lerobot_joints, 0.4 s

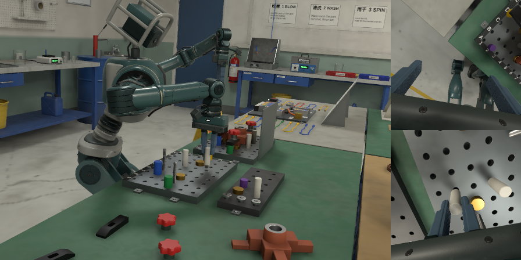R joints 72 98 -64 123 -83 96 -35, 307 -425 93, 0 0 -100, -88 48 0, 19. L joints 111 46 -77 97 -71 115 -123, 425 225 263, 0 0 -100, 0 -100 0, 110. Torso joints 278. Base. Camera 139 -1678 467, 9 97 -24, 99 -8 7
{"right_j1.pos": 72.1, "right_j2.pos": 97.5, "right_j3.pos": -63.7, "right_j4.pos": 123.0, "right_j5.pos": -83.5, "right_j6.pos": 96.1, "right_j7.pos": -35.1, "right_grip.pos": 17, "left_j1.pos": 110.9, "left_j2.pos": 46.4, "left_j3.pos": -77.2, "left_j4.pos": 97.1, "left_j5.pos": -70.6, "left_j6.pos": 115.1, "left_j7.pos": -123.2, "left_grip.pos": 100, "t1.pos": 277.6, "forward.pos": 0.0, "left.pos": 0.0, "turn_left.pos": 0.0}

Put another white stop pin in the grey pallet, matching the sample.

{"right_j1.pos": 71.7, "right_j2.pos": 97.7, "right_j3.pos": -64.1, "right_j4.pos": 123.3, "right_j5.pos": -83.9, "right_j6.pos": 95.3, "right_j7.pos": -35.1, "right_grip.pos": 0, "left_j1.pos": 110.9, "left_j2.pos": 46.4, "left_j3.pos": -77.2, "left_j4.pos": 97.1, "left_j5.pos": -70.6, "left_j6.pos": 115.1, "left_j7.pos": -123.2, "left_grip.pos": 100, "t1.pos": 277.6, "forward.pos": 0.1, "left.pos": 0.1, "turn_left.pos": 0.0}
